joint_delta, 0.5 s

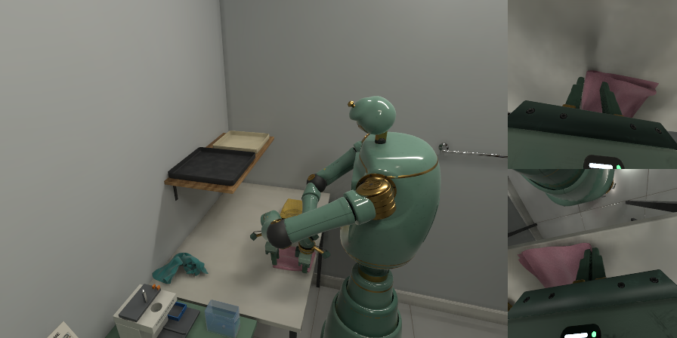R joints 58 -10 -106 79 84 -99 127, 279 103 18, 4 -8 -100, -3 100 -8, 2. L joints 74 26 -107 91 96 -75 -87, 410 106 43, -7 -5 -100, 3 -100 4, 30. Torso joints 392. Base. Camera 109 1150 1010, 31 -85 -43, -94 -33 -3

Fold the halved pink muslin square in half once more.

R516492488535488471559502 L511509501520507491506500 B500500500
